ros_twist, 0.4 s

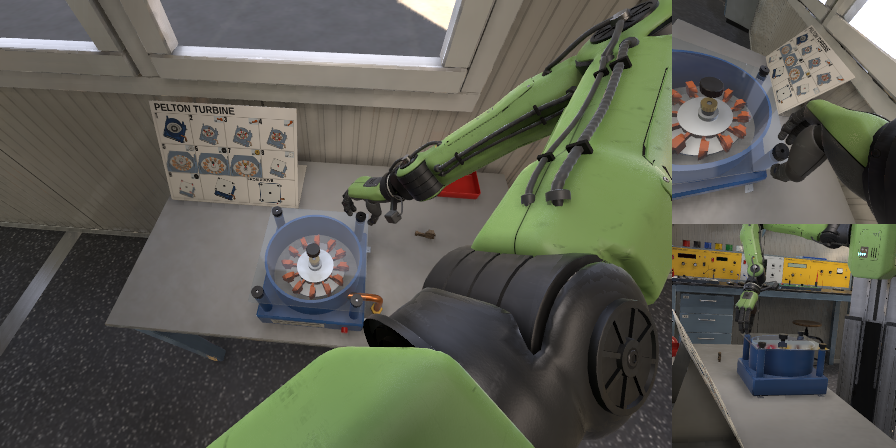R 386 -334 175, -1 0 -100, 97 25 -1, 40, tips 14 19 124, 24 74 125, 7 74 126, -10 40 66. Base. Head -37 57. Camera 105 -43 759, 43 -33 -84, -61 -80 0

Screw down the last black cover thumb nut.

twist: {linear: {x: -0.001, y: 0.003, z: -0.005}, angular: {x: 0.01, y: -0.03, z: 0.63}}
gripper: {position: 0.040}
thumb: {thumb_x: 0.000, thumb_y: 0.000, thumb_z: 0.000}
index: {index_x: 0.000, index_y: 0.000, index_z: 0.000}
middle: {middle_x: 0.000, middle_y: 0.000, middle_z: 0.000}
ring: {ring_x: 0.000, ring_y: 0.000, ring_z: 0.000}
cmd_vel: {linear: {x: 0.000, y: 0.000}, angular: {z: 0.000}}
head: {pan: 0.00, tilt: 0.00}
